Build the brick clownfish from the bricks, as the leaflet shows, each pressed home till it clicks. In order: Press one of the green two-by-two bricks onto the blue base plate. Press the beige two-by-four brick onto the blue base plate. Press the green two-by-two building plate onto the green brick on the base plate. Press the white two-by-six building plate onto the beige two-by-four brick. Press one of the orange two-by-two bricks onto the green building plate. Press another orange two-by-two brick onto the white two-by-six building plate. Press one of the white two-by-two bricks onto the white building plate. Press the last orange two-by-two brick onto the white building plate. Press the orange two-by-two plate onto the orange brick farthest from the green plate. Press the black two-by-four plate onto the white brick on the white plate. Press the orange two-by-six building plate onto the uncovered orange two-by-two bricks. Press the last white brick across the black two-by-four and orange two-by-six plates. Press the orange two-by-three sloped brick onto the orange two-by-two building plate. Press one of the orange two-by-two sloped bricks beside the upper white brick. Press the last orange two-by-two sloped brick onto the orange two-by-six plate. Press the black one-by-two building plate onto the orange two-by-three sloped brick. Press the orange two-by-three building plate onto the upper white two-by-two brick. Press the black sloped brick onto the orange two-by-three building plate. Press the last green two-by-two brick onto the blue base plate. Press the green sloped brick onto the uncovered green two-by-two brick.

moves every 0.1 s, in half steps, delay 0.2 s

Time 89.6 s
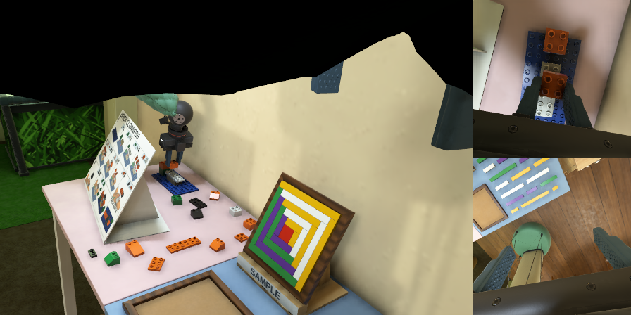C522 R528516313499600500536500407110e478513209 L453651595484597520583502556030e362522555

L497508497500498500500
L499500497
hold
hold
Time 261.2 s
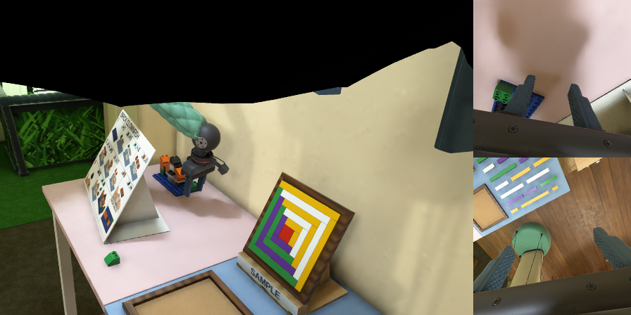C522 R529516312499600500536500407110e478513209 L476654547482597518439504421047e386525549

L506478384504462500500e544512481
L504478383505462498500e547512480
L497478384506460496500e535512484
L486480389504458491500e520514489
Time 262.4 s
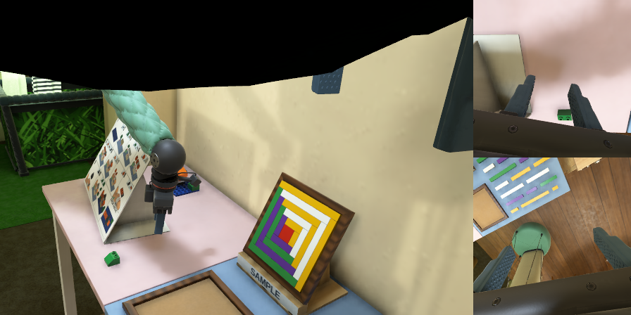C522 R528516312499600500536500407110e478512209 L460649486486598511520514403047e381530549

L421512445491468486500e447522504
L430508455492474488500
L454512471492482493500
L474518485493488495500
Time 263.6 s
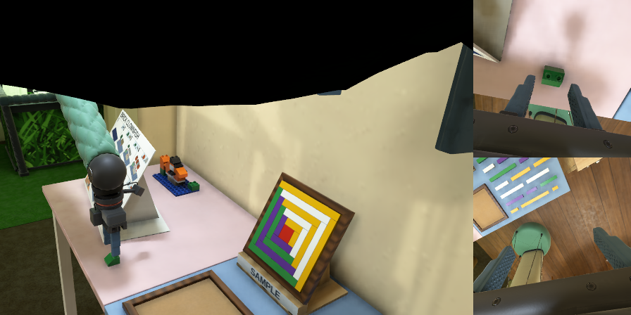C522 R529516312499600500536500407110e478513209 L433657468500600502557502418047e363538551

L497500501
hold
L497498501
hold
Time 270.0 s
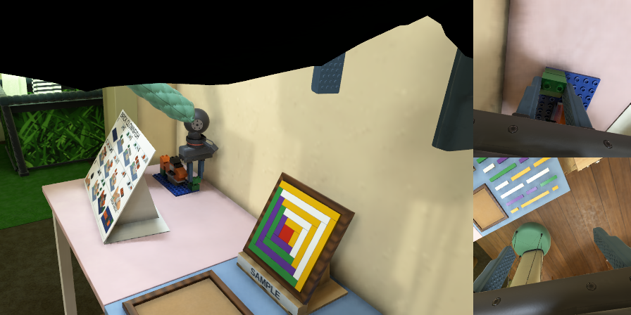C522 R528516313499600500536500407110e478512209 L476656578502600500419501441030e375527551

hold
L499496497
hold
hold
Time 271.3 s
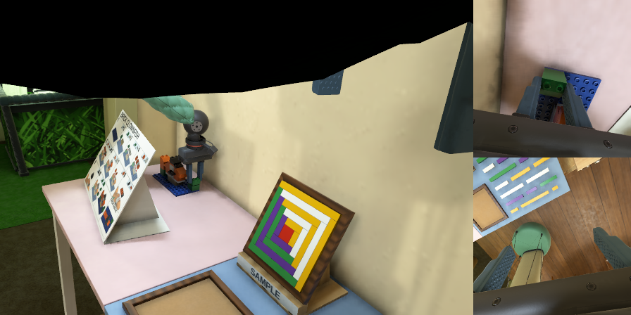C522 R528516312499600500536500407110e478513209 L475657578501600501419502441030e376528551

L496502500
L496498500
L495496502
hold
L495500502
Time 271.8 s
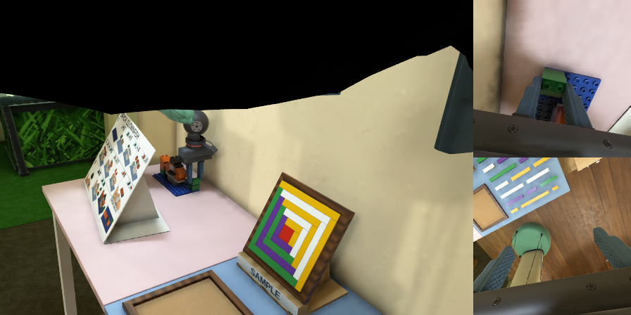C522 R529516313499600500536500407110e478513209 L475657578502600500419501441030e375528551

L496502500
hold
hold
hold
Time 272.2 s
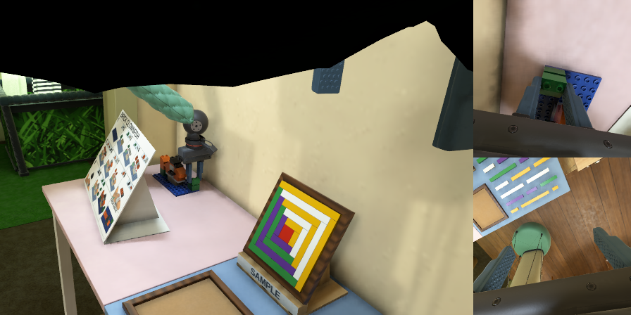C522 R528516313499600500536500407110e478512209 L475657578502600500419501441030e375528551

L498498499
L496494499
hold
hold
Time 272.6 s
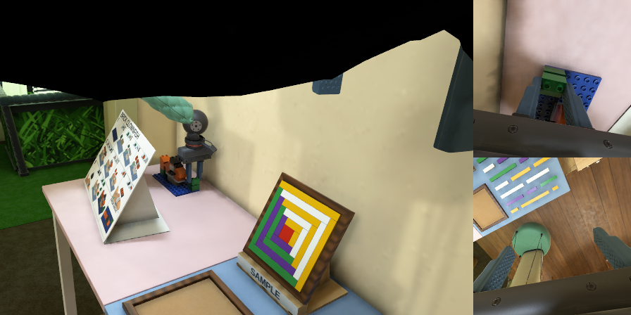C522 R529516313499600500536500407110e478513209 L475657578502600500419502441030e375528551

L499498497
L501502498
hold
hold
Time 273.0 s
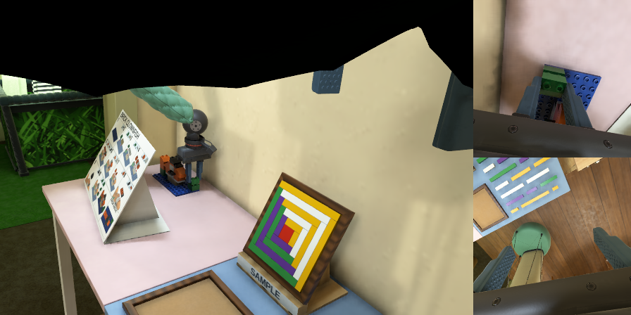C522 R529516313499600500536500407110e478513209 L474657578501600500419501441030e374528551

hold
L499498497
L499496497
L499496497
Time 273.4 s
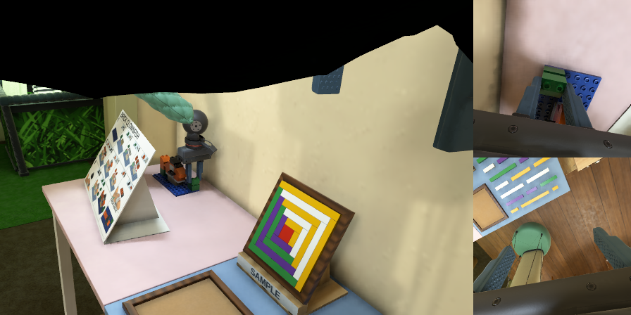C522 R528516313499600500536500407110e478513209 L475657578502600500419501441030e375528551

L499496497
L500498496
L497500497
hold
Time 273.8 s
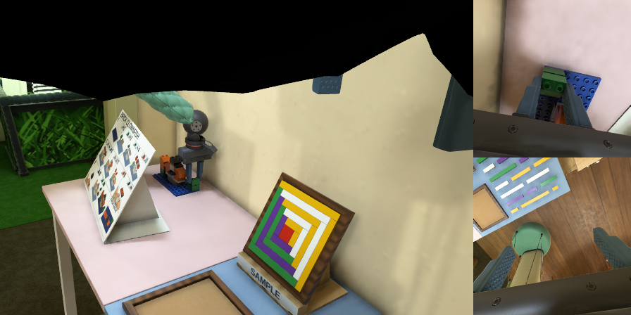C522 R529516313499600500536500407110e478513209 L475658578501600500419501441030e375528551

L498500499
L498500499
hold
hold
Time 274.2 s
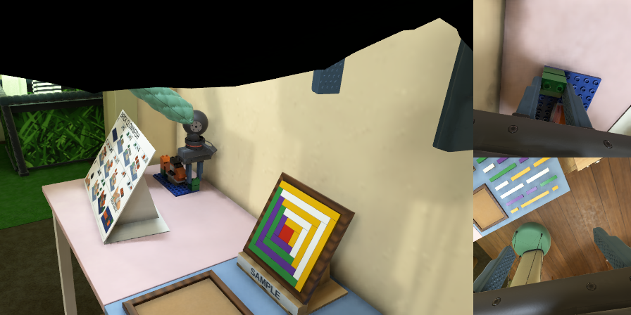C522 R528516313499600500536500407110e478512209 L475658578501600500419501441030e375528551

L498502499
L498504499
L498508499
L498512499e525512491
L498514499
L500512500
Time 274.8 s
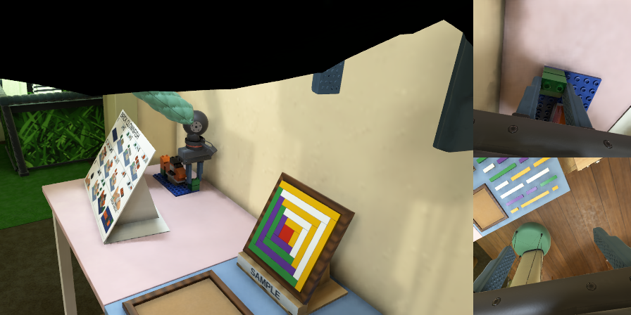C522 R528516312499600500536500407110e478513209 L475658578501600500419501441030e375529551

hold
hold
L498508499
L496502499
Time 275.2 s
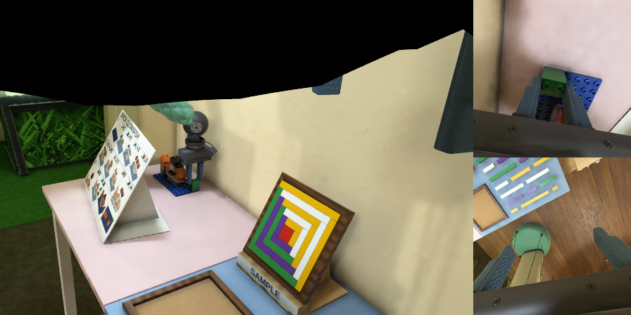C522 R528516312499600500536500407110e478513209 L475659578501600500419501441030e376528551

hold
hold
hold
hold
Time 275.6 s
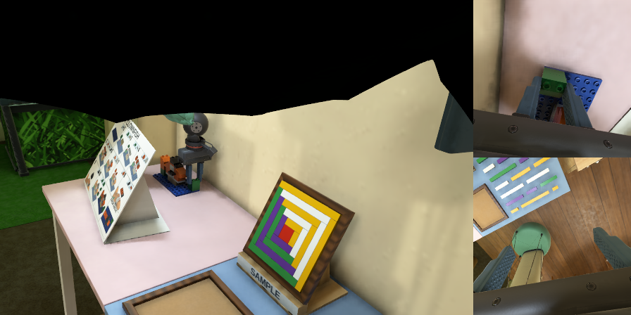C522 R529516313499600500536500407110e478513210 L475659578501600500419501441030e376528551

L498496499
hold
hold
L496496499
hold
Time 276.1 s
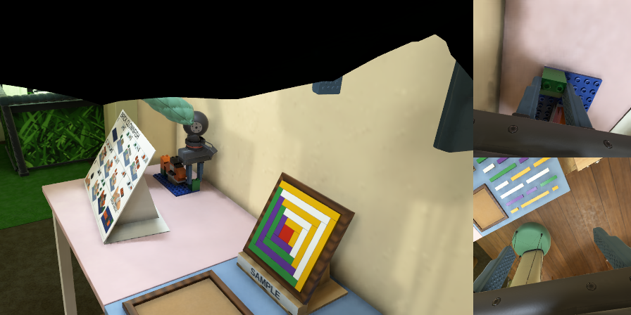C522 R529516313499600500536500407110e478513209 L475658578502600500419501441030e376528551

L496496499500500500515
hold
hold
hold
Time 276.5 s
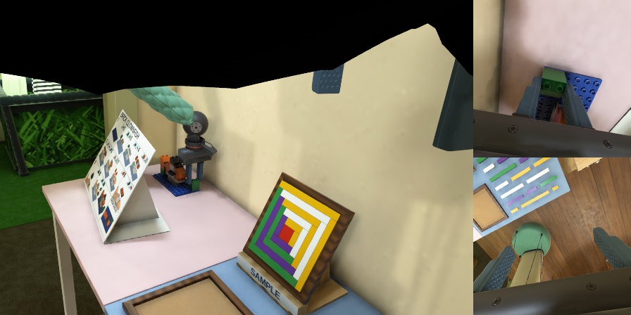C522 R528516313499600500536500407110e478513209 L475658578502600500419501441030e375528551

L499492497
L499482497
L497462501
L491428507
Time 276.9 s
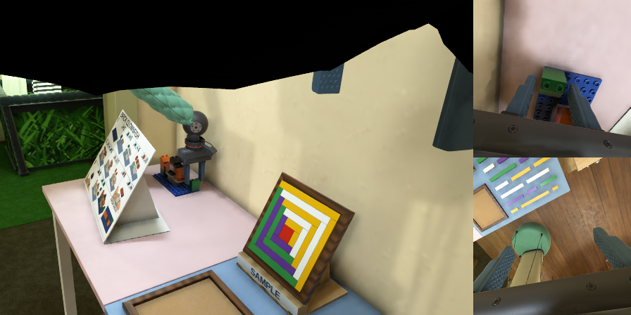C522 R529516313499600500536500407110e478513209 L475658578501600500419501441045e375528551

L482400512e472456515
L470390527e459450516
L460392536e457458515
L451402543e450466512
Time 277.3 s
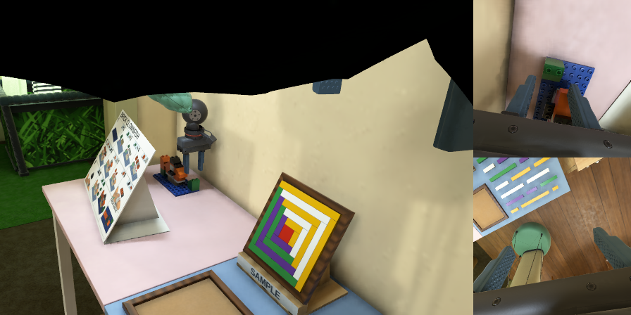C522 R529516313499600500537500407110e478512209 L474649579502600500419502441045e369521554

L445406547e451466510
L441410550
L441414550
L445430545
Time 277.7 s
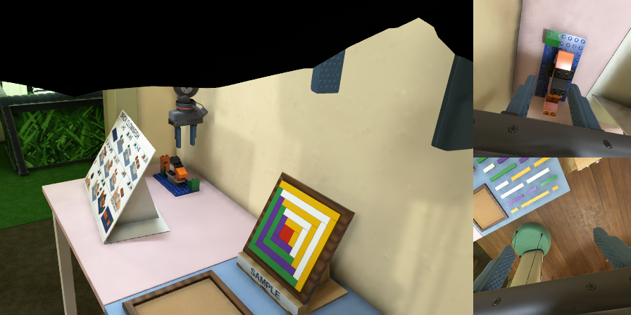C522 R528516313499600500536500407110e478513209 L464626588502600501419502441045e355512557

L456454534
L473480519
L486498509
hold
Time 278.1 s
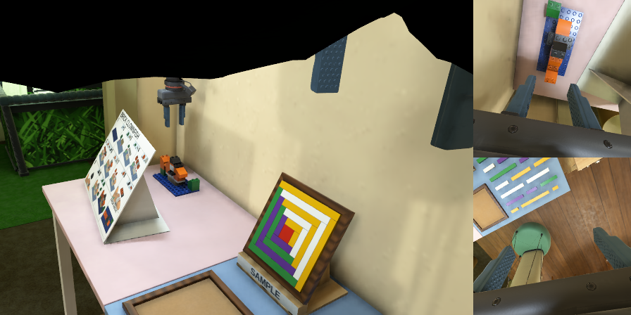C522 R528515313499600500536500407110e478513209 L453612597502600500419502441045e343507558

hold
hold
hold
hold
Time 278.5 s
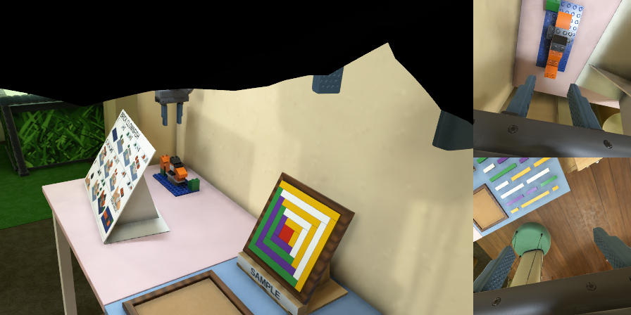C522 R529516313499600500536500407110e478513209 L452612599501600500419501441045e342507558

L497496497
L497494497
hold
hold
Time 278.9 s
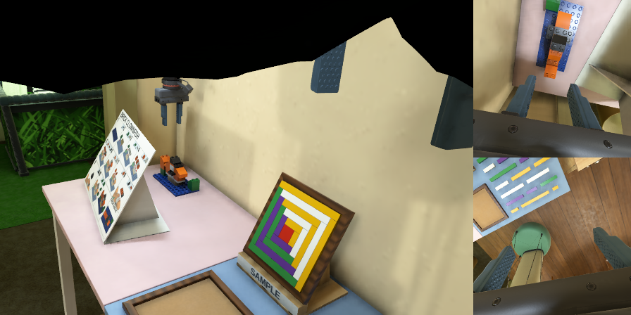C522 R528516313499600500536500407110e478513209 L451612599502600500419501441045e341507558

hold
hold
hold
hold
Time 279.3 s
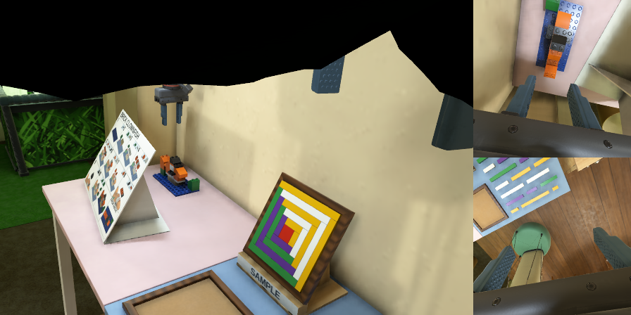C522 R528516313499600500536500407110e478513209 L451612599501600500419501441045e341507558

hold
hold
hold
hold
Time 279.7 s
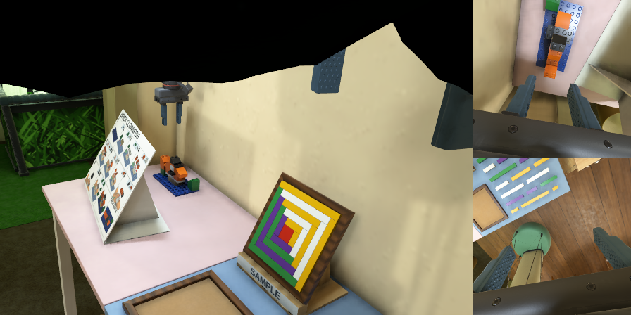C522 R528516313499600500536500407110e478513209 L451612599501600500419501441045e341507558

done
